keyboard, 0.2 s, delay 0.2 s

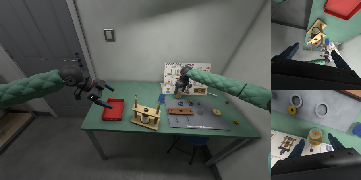R 399 616 714, -1 100 0, -89 -1 -45, 79. L -128 385 399, 64 75 17, -9 -15 99, 109. Base. Camera 689, 0 64 77, 100 0 0

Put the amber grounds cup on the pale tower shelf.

R> f6
